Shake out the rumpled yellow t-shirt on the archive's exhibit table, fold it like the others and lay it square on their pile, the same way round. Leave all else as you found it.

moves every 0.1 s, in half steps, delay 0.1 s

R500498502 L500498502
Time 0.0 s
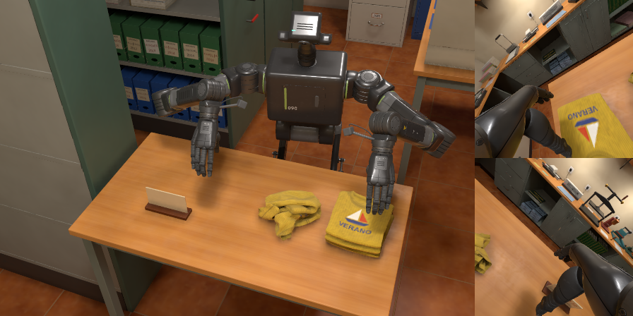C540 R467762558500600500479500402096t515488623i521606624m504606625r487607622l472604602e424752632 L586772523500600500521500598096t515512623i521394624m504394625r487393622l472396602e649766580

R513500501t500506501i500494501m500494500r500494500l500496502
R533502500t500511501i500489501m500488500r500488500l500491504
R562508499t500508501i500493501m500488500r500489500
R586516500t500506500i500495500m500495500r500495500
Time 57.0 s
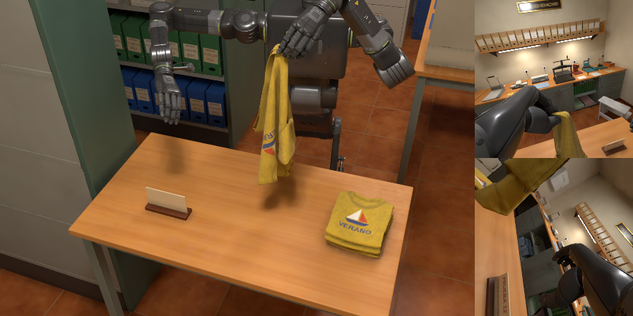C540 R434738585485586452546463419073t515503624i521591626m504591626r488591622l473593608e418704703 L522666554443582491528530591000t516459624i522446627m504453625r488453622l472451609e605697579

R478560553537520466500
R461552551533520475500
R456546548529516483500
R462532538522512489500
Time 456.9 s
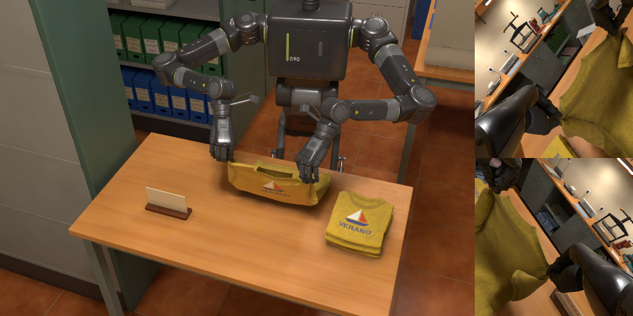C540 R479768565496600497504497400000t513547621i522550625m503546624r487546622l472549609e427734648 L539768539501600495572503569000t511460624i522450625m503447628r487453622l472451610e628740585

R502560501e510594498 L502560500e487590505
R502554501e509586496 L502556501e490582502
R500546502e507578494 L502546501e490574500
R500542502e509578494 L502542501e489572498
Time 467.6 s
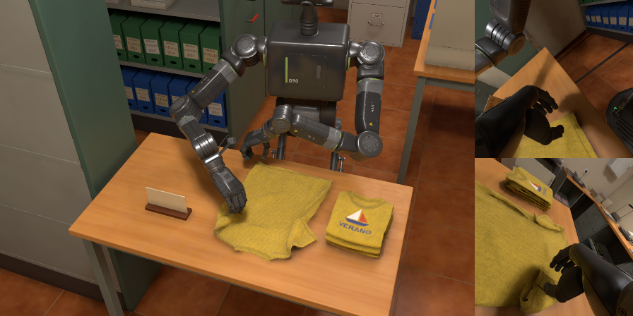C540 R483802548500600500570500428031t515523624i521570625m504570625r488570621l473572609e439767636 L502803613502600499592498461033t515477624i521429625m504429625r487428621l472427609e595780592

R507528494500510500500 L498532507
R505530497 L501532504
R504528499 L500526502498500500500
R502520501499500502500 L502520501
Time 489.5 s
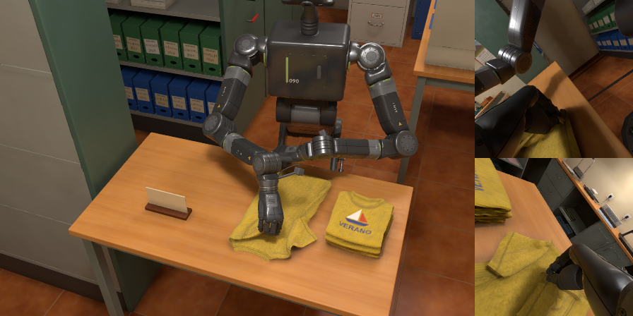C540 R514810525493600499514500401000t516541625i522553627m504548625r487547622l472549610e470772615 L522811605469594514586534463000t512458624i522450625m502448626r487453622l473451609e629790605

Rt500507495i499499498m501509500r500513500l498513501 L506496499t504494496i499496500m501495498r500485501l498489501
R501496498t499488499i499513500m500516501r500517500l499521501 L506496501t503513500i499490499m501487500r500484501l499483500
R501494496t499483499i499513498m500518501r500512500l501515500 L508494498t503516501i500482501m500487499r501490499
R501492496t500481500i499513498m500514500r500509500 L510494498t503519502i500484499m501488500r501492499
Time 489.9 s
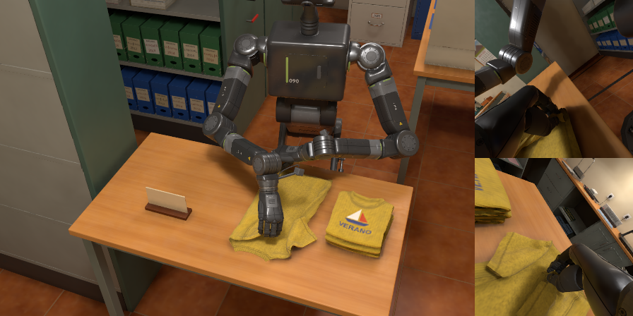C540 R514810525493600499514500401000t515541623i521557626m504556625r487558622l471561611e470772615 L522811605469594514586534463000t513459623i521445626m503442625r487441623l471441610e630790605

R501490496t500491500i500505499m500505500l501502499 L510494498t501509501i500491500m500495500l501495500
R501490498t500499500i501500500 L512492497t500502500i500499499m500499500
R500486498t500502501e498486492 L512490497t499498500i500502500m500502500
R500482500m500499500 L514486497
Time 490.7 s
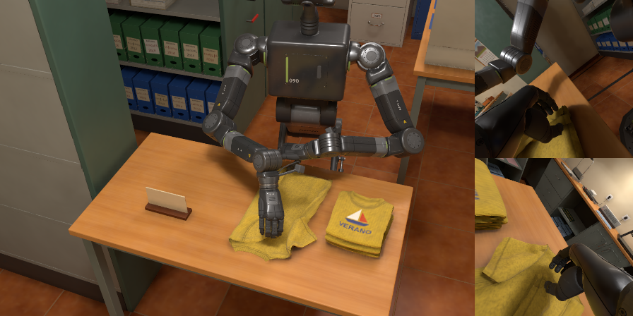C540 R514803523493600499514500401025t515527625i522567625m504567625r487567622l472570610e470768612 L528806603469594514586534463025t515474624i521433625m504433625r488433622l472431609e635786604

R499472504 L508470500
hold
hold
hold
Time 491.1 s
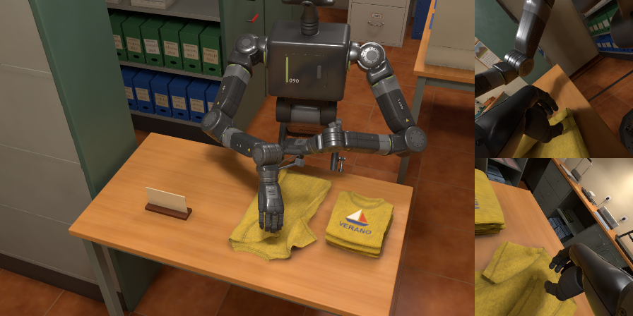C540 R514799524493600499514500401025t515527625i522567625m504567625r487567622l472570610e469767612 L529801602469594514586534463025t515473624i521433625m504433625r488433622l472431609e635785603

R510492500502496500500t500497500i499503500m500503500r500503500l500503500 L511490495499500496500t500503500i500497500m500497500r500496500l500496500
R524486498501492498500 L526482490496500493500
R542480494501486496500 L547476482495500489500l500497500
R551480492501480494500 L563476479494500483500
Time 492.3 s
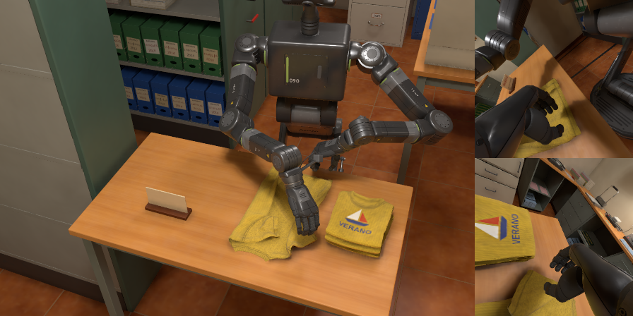C540 R541798519500600501546501411031t515524625i521570625m504570625r487570622l472572610e487761605 L564799588497600501592503462031t515476624i521430625m504430625r488429622l472427609e655769603

R513506501e505494497 L519512493499500494500
R502500501498498500500
hold
hold
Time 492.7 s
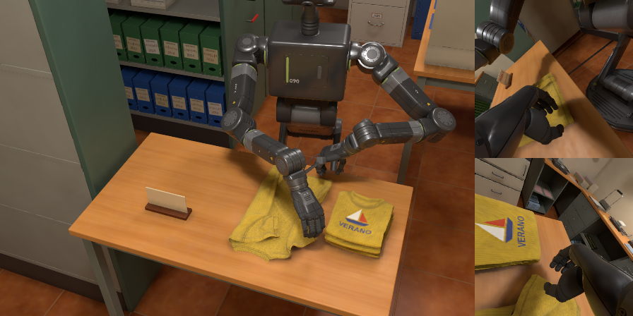C540 R543799519500600500548500412031t515524625i521570625m504570625r487570622l472572610e487761604 L566801587500600501593500462031t515476624i521430625m504430625r488429622l472427609e656768604

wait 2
R499506502 L499504502
R499514502502500500500 L499512502
R500526502502500501500e506498499 L500522502500500502500
R502532500502500501500e505492497 L500528502501500504500
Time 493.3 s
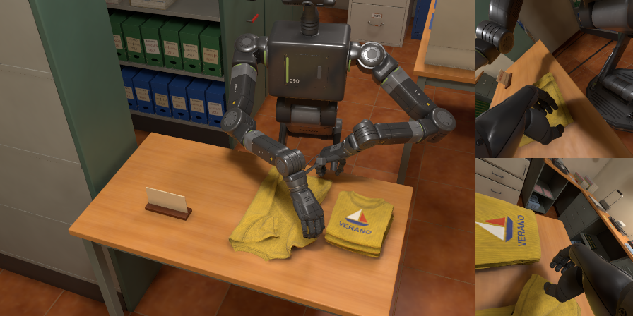C540 R543801519500600501548501412031t515524625i521570625m504570625r487570622l472572610e488761604 L566803587500600501592500462031t515476624i521430625m504430625r488429622l472427609e657769605

R500536500502500501500e505490495 L500530502
R500536500502500501500e505490497 L500530502500500502500
R500530502e505492497 L498524500500500502500
R500522502502500500500e507494496 L499520502500500502500
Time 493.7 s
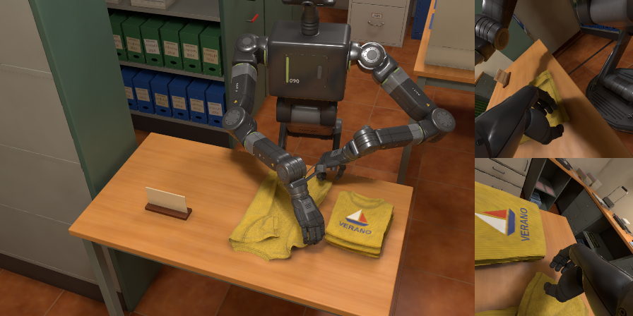C540 R543809519498600502548503412031t515524625i521570625m504570625r487570622l472572610e488759604 L567809587498600502592503462031t515476624i521430625m504430625r488429622l472427609e657771607

R499510502 L499510502
R499502502500500500500
R499498502
hold
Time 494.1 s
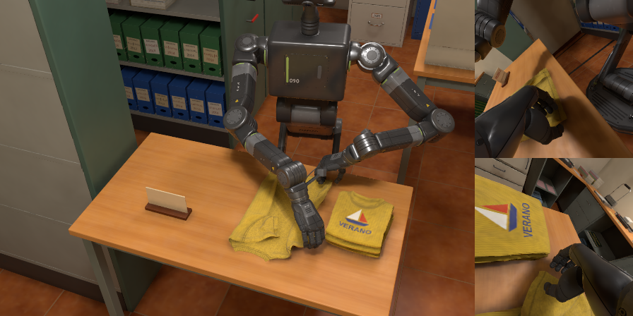C540 R543811519499600503548503412031t515524625i521570625m504570625r487570622l472572610e489759604 L567811587497600502592503462031t515476624i521430625m504430625r488429622l472427609e657772607

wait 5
R499498502
R499500502 L496500501
R499504502e499492496 L496504501
R499506502e499490496 L499506502
R496504501e499490496 L500506502
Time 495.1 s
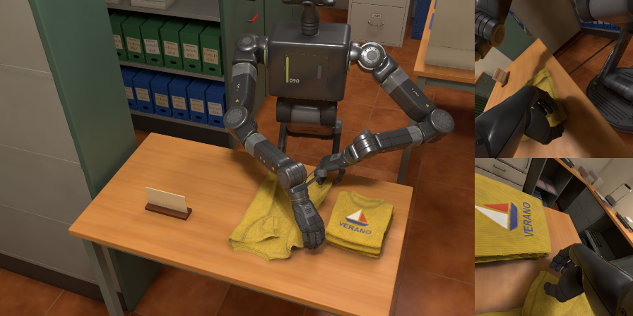C540 R543812519498600503548504412031t515524625i521570625m504570625r487570622l472572610e489759604 L566812586497600502592503462031t515476624i521430625m504430625r488429622l472427609e657772607

R499504502e501494498 L500504502
R499504502e501492496 L499504502
R499504502e501492496 L499504502
R499504502e501494496 L499506502
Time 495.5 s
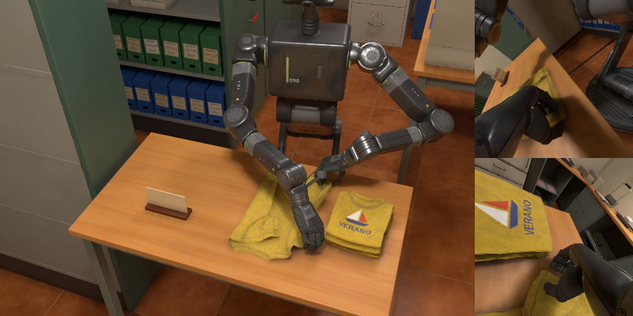C540 R543813519498600503548504412031t515524625i521570625m504570625r487570622l472572610e488757603 L566813587497600502592503462031t515476624i521430625m504430625r488429622l472427609e657772608

R499504502e501494498 L499504502
R499504502e501494498 L499504502
R499504502e501494498 L499506502m500499500
R499506502e501496498 L499508502
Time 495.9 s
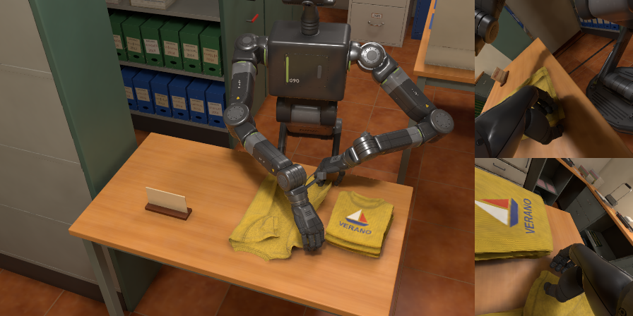C540 R543814519499600503548503412031t515524625i521570625m504570625r487570622l472572610e488756603 L566814587497600502592504462031t515476624i521430625m504431625r488429622l472427609e657773608

R499498502e502502500 L499498502
Ri501500501 Lm500498501
hold
hold
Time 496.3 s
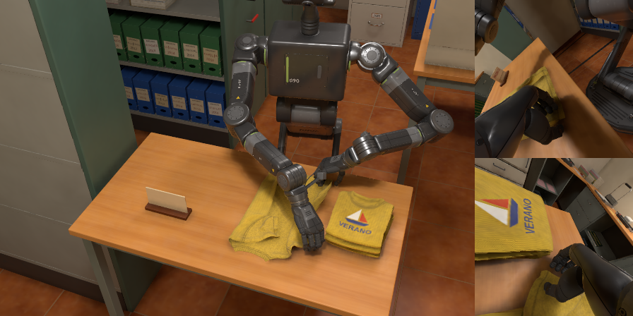C540 R543814518499600503548503412031t515524624i521569625m504570625r487570622l472572610e488755602 L566814587497600502592503462031t515477624i521430625m504431625r488429622l472427609e657773608

Ri500501500
Lm500498501
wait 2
Lm500498501
R499500502 L500500502
R499502502 L500502502
Ri500501500
R499504502 L499502502500500500500
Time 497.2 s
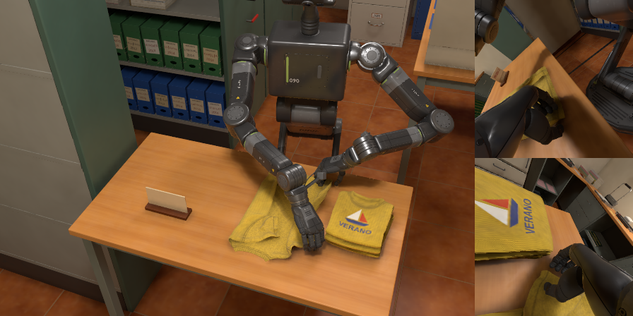C540 R543814519499600503548503412031t515524624i521570625m504570625r487570622l472572610e488755603 L566814587497600502592504462031t515477624i521430625m504430625r488429622l472427609e657773608

L499504502
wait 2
Rt500504500i500497500m500496500r500496500l500496500 Lt500496500i500503501m500503501r500504500l500503500
Rt500505500i500496500m500495500r500495500l500495500 L497502503t500495500i500504500m500504500r500505500l500505500
R497504505t500505500m500495500r500495500l500495500 Li500505500m500505500r500505500
R496504507t500505500i500495500m500495500r500495500l501494500 L497502503t500496500i500506500m500505500r500505500l500505500
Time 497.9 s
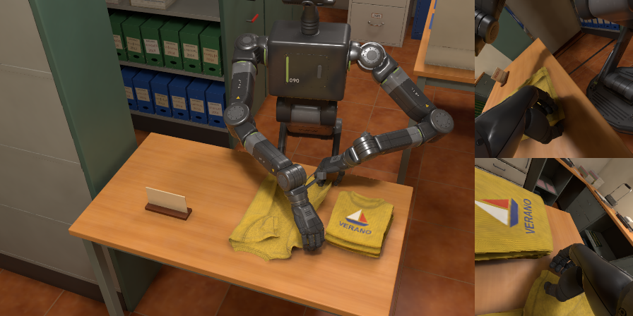C540 R543814519499600503548503412026t515526625i521568625m504566625r487566622l472569610e488756603 L566814587496600502592504462025t515473624i521433625m504433625r488433622l472431609e657773608

Rt500505500i500495500m500495500r500495500l501494500 L497502503t500496500m500504500r500505500l500505500
R495502505t500505500i500495500m500495500r500495500l500494500 L497502503t500496500i500505500m500504500r500505500l500506500
R495504505t500506500i500495500m500495500r500494500l500494500 L497502503t500496500i500506500m500504501r500505500l500506500
R495504505t501506500i500495500m500495500r500494500l500494500 L497504503t500496500i500506500m500504501r500505500l500506500
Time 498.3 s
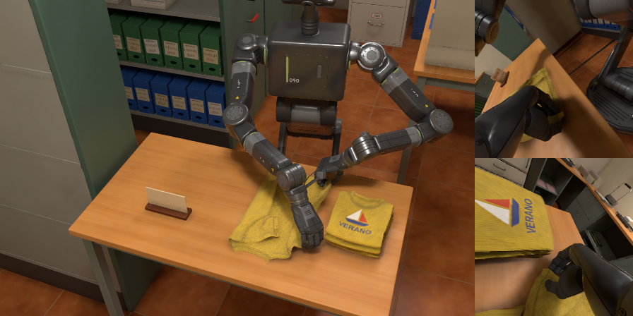C540 R543814519499600503548503412017t514530625i521563625m504561625r487561622l473562610e487756603 L566814587496600502592504462017t515469624i521438626m504437625r488438622l472436609e657773608

R495504505t500506500i500495500m500495500r500494500l500494500 L497504503t500496500i500506499m500504500r500505500l500506500
R495504505t500507499i500494500m500495500r500494500l500494500 L496504501t500496500i500507499m500505500r500505500l500506500
Rt500507499i500494500m500495500r500494500l500494500 L496502501t500495500i500506500m500504500r500505500l500506500
R497504505t500507499i500494500m500495500r500494500l500494499 L496502501t500495500i500505500m500504501r500505500l500506500
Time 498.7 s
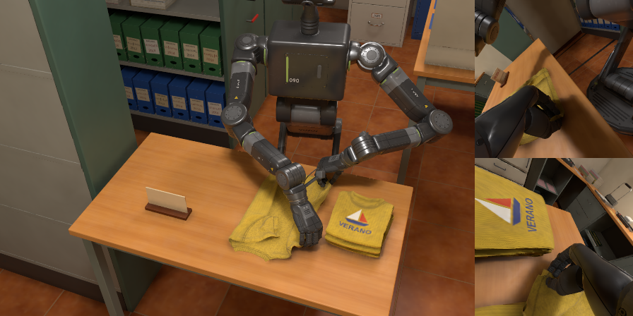C540 R542814520498600503548504412004t515536625i521556626m504554625r487553622l472554610e486756603 L565814587496600502592504462005t515464625i521446625m504444625r488445622l472445610e656773608

Rt500506500i500494500m500494500r500495500 L497504503t500494500i500506499m500504501r500505500l501505500
Rt501501499i500493498m500494499 Lt500493499i500506498m500504500r500505500
R497504503t502514495i499490496m501495497 L498504500t500493499m500505500r500504500
Rt504532485i498482492m501490494 Lt501484495i499509497m500503499
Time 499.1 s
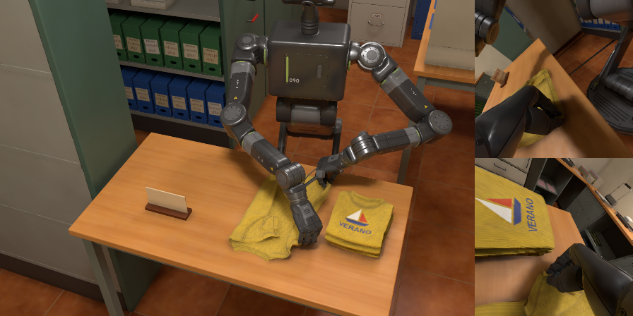C540 R542814520498600503548503412000t514536625i521551626m503550626r487547622l472549609e485756603 L564814588496600502592504462000t515463626i521449626m504447625r488451622l473450610e656773608

Rt507547474i497476488m502487493 L498502500t503467485i498517493m501507496
Rt508548471i497475486m501486492 Lt506454473i497526487m501512493
Rt509546472i498476487 Lt507453471i497527486
Rt509546472i497475486 Lt507453471i496526486m501513493
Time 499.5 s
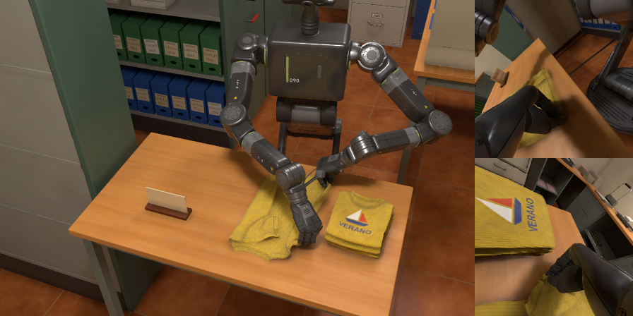C540 R542814521498600503548503412000t513541624i521549625m503550626r487547622l472549609e485756603 L564814588497600502592504462000t515461625i522450626m504448625r488453622l473451610e656773607

Rt508545472m501485491 L500504500
R499504502
hold
Rm502485492 Lm503512494
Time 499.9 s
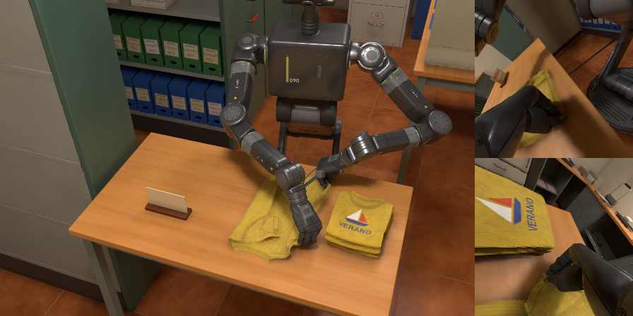C540 R542814521498600503548503412000t513542624i521550625m502551626r487547622l472549609e485756603 L564814587497600502592504462000t515460625i521449626m502449624r488453622l473451610e656773607

hold
L499502502i496528485
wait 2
R499498502i496475486 L499500502
R497492503 L499496502
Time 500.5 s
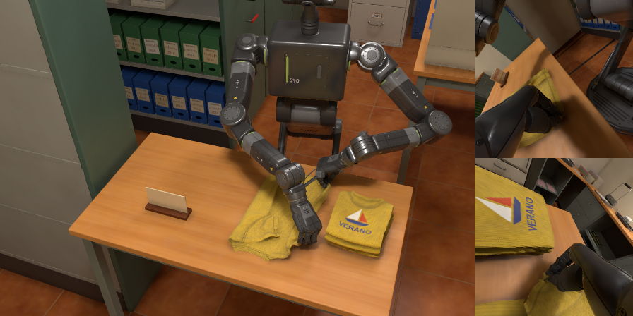C540 R542814521498600503548503412000t513542624i522549625m505551626r487547622l472549609e485756603 L564814587497600502592504462000t515459625i522449626m503450624r488453622l473451610e656773607

R494482501 L499488502
R492472502 L497482503
R490466502 L495480505
R488464503500498500500 L495480505
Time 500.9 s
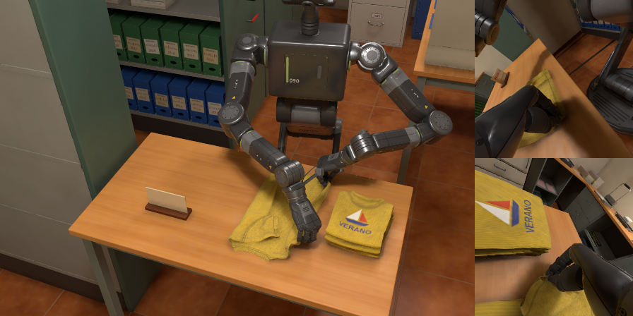C540 R541811520498600503548504412000t514542624i522549625m505551626r487547622l472549609e484755603 L564812588497600502592504462000t515459625i522449626m503450624r488453622l473451610e656773607

R488464503500492500500 L493482506497498497500
R486466503498486499500 L493482504497498495500
R483470504498482499500 L491484504496500493500
R478470503497478497500 L489484505498500492500
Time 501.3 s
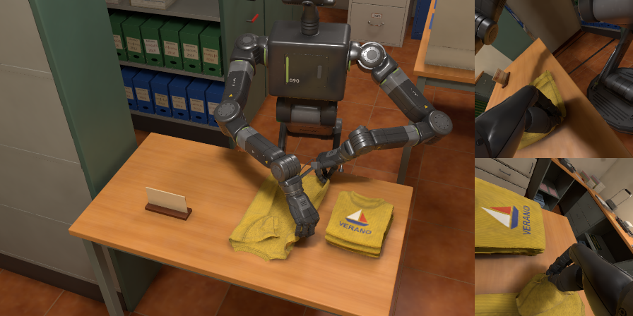C540 R538804521498600502555503416000t513542624i522549625m505552627r487547622l472549609e479752603 L563808588500600500593500463000t515459625i522449626m503450624r488453622l473451610e654772605

R479470505498478499500 L487488507496500493500
R479474505498480499500 L489490507497500495500
R483480506498484499500 L491492506499500494500
R484486504500488498500 L493494504
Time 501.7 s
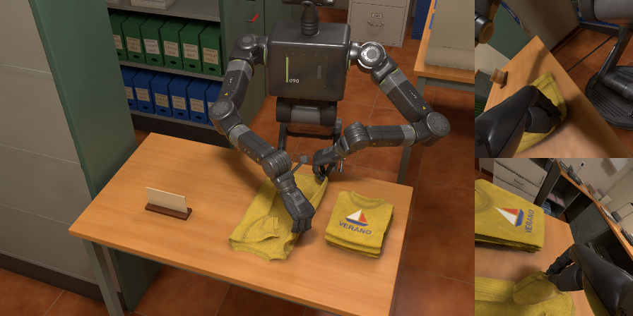C540 R535799521499600500566501425000t513543624i522549625m505552627r487547622l472549609e476751604 L561807589504600498593496462000t515459625i522449626m503450625r488453622l473451610e652772602

R493492504
hold
hold
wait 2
R491496504500494500500 L495498503498500499500
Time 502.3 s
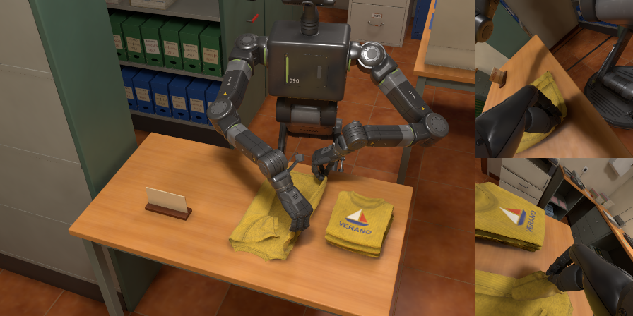C540 R534799521500600500568501426000t513543624i522549625m505552627r487547622l472549609e475751604 L561806589505600499593495463000t515459625i522449626m503450625r488453622l473451610e651772602

R483496506500488500500 L491496506497500497500
R473496509500482498500 L485496508497500495500
R465496510500476498500 L482496509496500493500
R459496510500472500500 L480498509496500493500
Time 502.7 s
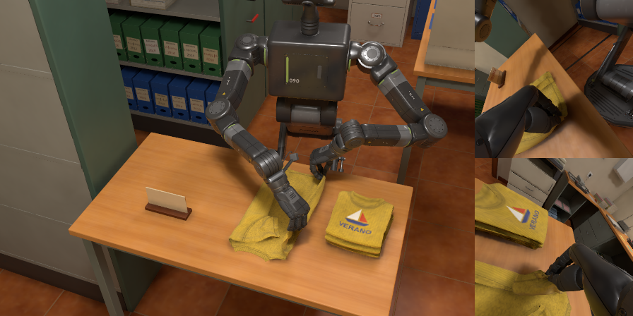C540 R531798522500600500574500433000t513543624i522549625m505552627r487547622l472549609e474751604 L559806590507600497592492463000t515459625i522449626m503450625r488453622l473451610e649772601

R459496510500470500500 L478498511496500491500
R462498511500472500500 L480498511496500491500
R462500513500472500500i496476487 L480498511496500491500
R462504513500474500500 L482500509498500492500
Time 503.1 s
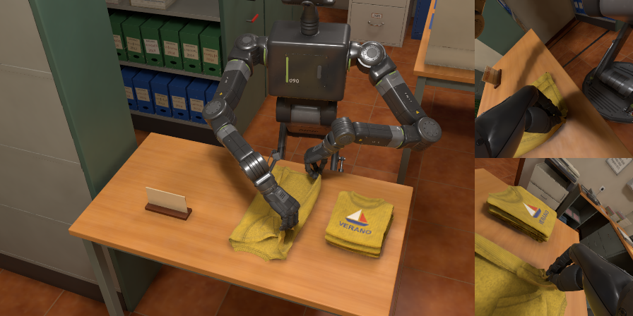C540 R523798524500600500586500448000t513543624i522549625m505552627r487547622l472549609e472752605 L556806591513599495592486463000t515459625i522449626m503450625r488453622l473451610e644773597

R462508513500476500500 L482502509498500492500
R462516513500478500500 L483506508496500493500
R464518513500480500500m501482490 L483508508496500493500
R466522512502480500500 L485510508496500493500
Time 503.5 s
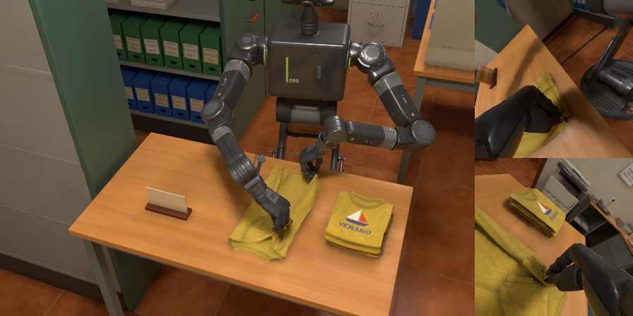C540 R515801526500600500593500464000t513543624i522549625m504553627r487547622l472549609e470753606 L552807593519598492591480463000t515458625i522449626m503450625r488453622l473451610e638774595

R470522511502480500500 L487510507497500495500
R478520510500484500500i496475486 L489508507497500495500
R485514508500490500500 L493506504
R491506506500494500500 L497502503
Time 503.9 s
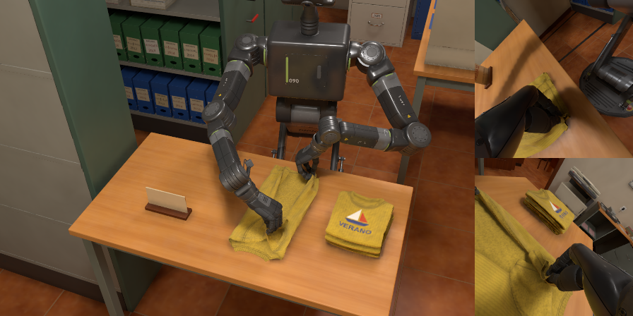C540 R511805528500600500597500474000t512544624i522549625m502552627r487547622l472549609e471753606 L550809593522597491590476463000t515458625i522449626m503450625r488453622l473451610e635775594

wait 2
Rt509543473
hold
R499498502
R495500503 L499500502
R489502505500496500500 L497500503
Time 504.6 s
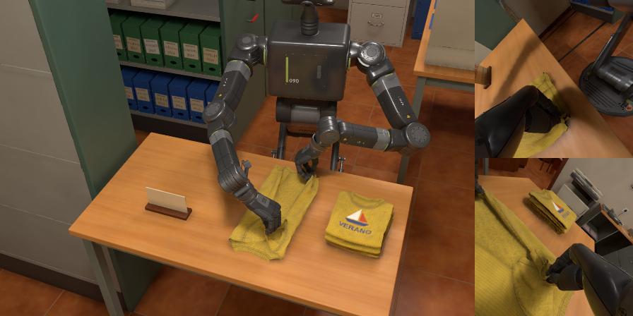C540 R510806528500600501597500476000t512544624i522549625m502552627r487547622l472549609e472754606 L550809593522597491590476463000t515458625i522449626m503450625r488453622l473451610e634775594

R482504509500494500500 L495500505500498498500
R480506509498492500500 L495500505
R476508510500492500500 L495500505500500498500
R476506510500492500500 L495502503
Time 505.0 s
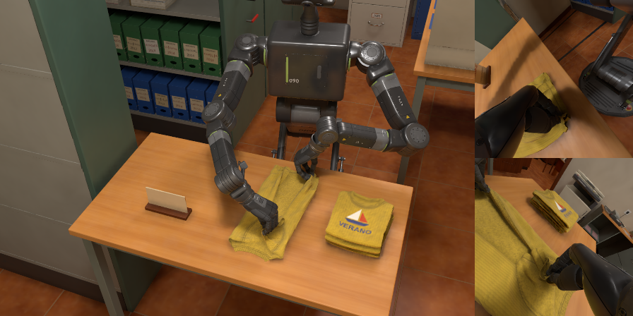C540 R507807529500600500598500479000t512544624i522549625m502552627r487547622l472549609e471754606 L549810594523597491590475464000t515458625i522449626m503450625r488453622l473451610e633775593

R476504512500492500500 L495502503
R474504512500492500500 L495502503
R476504512500494500500 L495500505
R480504511500494500500 L497500505500500498500
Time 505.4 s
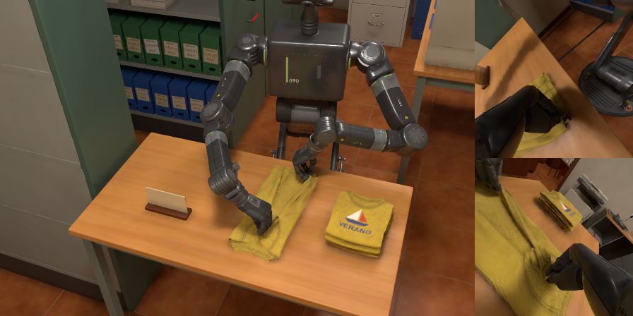C540 R502808531500600500599500485000t512545624i522549625m502553627r487547622l472549609e469754607 L548811594524597491590475464000t515458625i522449626m503450625r488453622l473451610e632776593

R484502510e492494502 L497500505
R489500507e494492499
hold
hold
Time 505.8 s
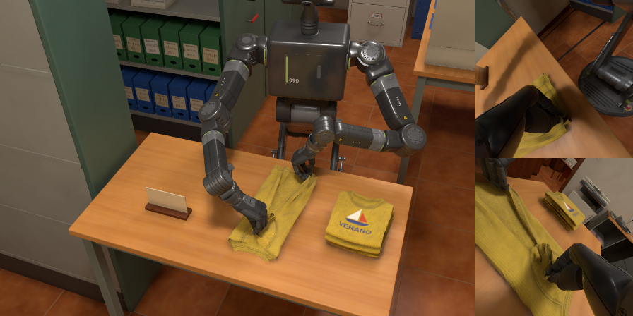C540 R499809532500600500599500487000t512545623i522549625m502553628r487547622l472549609e468753607 L548811595524596490589474464000t515458625i522449626m503450625r488453622l473451610e631776593

hold
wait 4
L502500501
hold
hold
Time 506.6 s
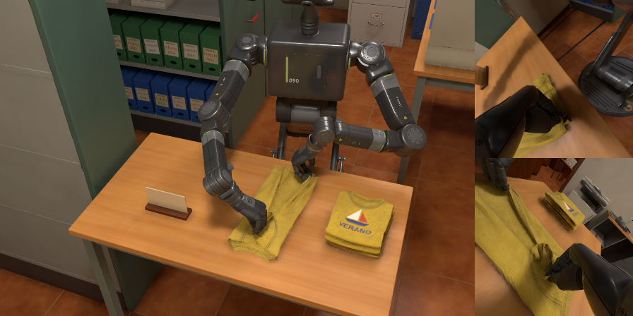C540 R499809532500600500599500487000t512545623i522549625m502553628r487547622l472549609e468753607 L548811595524596491589474464000t515458625i522449626m503450625r488453622l473451610e631776593

hold
Rt510541474 Li496527486
Rt507529484i497485492m503489493r500505500l499505501 Lt504468482i497518491m502504496r499495500l498496500
Rt505503497i499505500m502504498r500513500l499511501 L499496502t501493495i499500498m501492499r499485501l497485501
Rt503484500i499511499m501511497r500516500l500517501 Lt500513499i499486500m501486500r500483500l499482500
Rt503480501i498516500m502513498r501511499 Lt500517500i499485499m500485501r501489499l501485499
Rt504478502i498516499m501511499r500509500l501507499 Lt501519501i499485499m500488501r501492499l502494499
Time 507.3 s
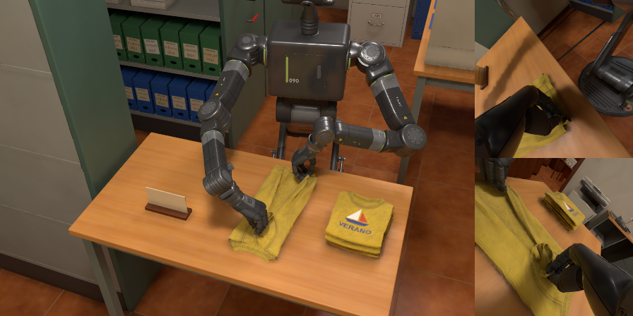C540 R499809532500600500599500487004t514539623i522556625m503560625r487560622l471562610e468753607 L548811595524596491589474464006t515462623i521441626m504440624r487438622l471436610e631776593

R501498504t501490501i499509500m501505500l501505499 Lt500508501i500494500m500495501l501497499
Rt500499500i500502500m500501500 Li500499500m500499500
Rm500499500 Lt500497500i500499500m500499500r500501500l500501500
Lt501490498i500502499m500501499r500503500l500503500
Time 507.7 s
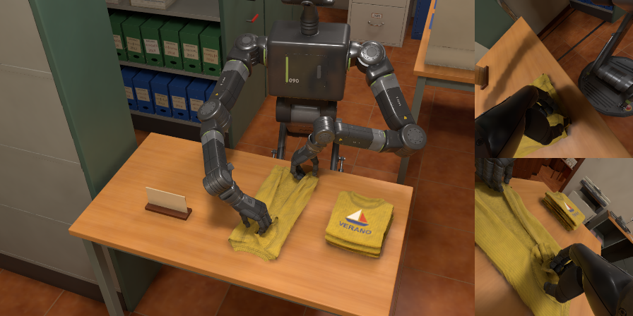C540 R499809532500600500599500487029t515524624i521568625m504568625r487567622l472569609e467753607 L548811595524597491589474464028t515475624i521431625m504432625r488433621l472431609e631776593

Rm500499500 Lt501485497i500505499m500503499
R499498504 L499496502t502481495i500509498m500505499
hold
L499496504t500495499m500503500r500502500l500502500
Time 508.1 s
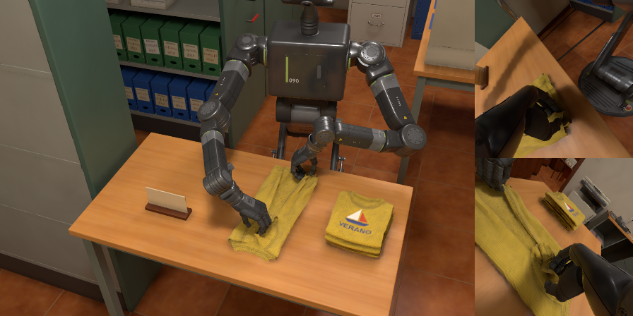C540 R499809532500600500599500487026t515527624i521567625m504567625r487567622l472569609e467754607 L548811595524596491589474464010t516461621i521436624m504435624r488436621l472434609e631776593

Lt499503502i500500501r500503500l500503500
R499496504 Lt499507503i500498501
L499498502t499507502r500503500l500502500
L499496502t499515503i500494501m500496501r500494500l500494500
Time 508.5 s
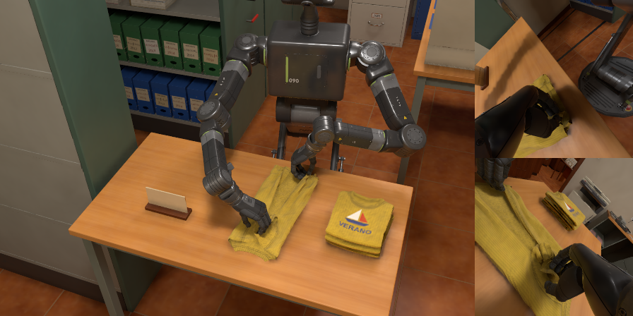C540 R498809532500600500599500487025t515527624i521567625m504567625r487567622l472569609e466754608 L548810595524597490589474464006t516459622i521439624m504438624r488439621l472437609e631776593

hold
Li500496501
hold
hold
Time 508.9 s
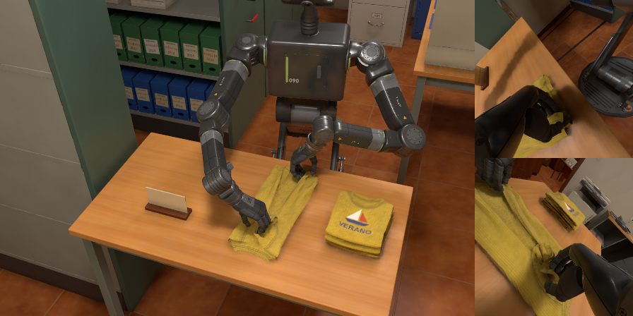C540 R498809533500600500599500487025t515527624i521567625m504567625r487567622l472569609e466754608 L547810595524597491589474464024t515472624i521433625m504434625r488432621l472431609e630776593

Lt500501500
hold
R500494502 L500494502
R499484504 L499484502500498502500
R497470505500504500500 L496472501501496504500
R493460504500508500500 L495460497501492506500
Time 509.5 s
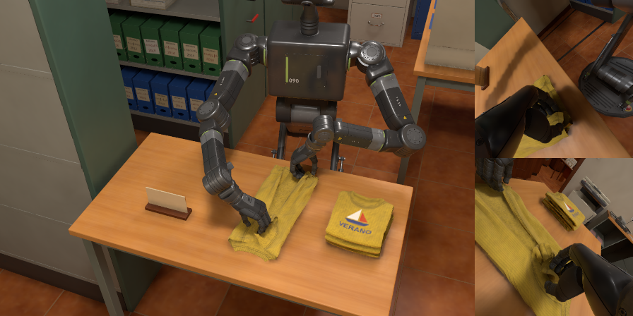C540 R498807533500600500599500487025t515527624i521567625m504567625r487567622l472570609e465753608 L547808595524597491590475464025t515473624i521433625m504434625r488432621l472431609e630775592

R490454502500514500500 L496454491501488506500
R488452503500520500500 L497452486502484508500
R488456503500520500500 L496458484502484508500
R490466502500516500500 L497466486502488508500
